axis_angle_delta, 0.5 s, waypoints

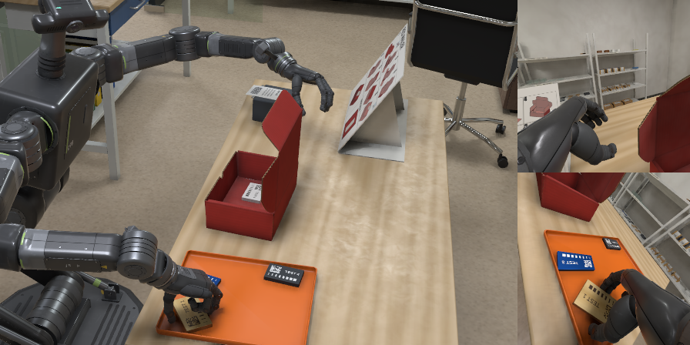R 509 -446 18, 1 1 -100, 83 56 1, 63, tips 15 6 124, 24 84 125, 7 84 125, -10 40 66, -21 39 60. L 699 189 188, 26 -62 -74, -91 9 -39, 42, tips 15 -18 125, 21 -75 126, 4 -75 125, -13 -76 121, -27 -78 109. Base. Camera 758 -1479 1017, -10 84 -53, 99 14 4

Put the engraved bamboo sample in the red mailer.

right position: 0.1 0.1 -0.4; rotation: 0.97 -0.21 0.16 0.4; gripper: 3.9; thumb: 0.0 0.8 0.1; index: 0.0 -0.9 0.0; middle: 0.0 -0.9 0.0; ring: 0.0 0.0 -0.1; little: 0.0 0.0 0.0
left position: 0.1 0.0 0.0; rotation: -0.07 0.12 -0.99 0.5; gripper: 4.2; thumb: 0.0 0.0 0.0; index: 0.0 0.0 -0.1; ring: 0.0 0.1 0.0; little: 0.1 0.1 0.0
base: 0.0 0.0 0.0
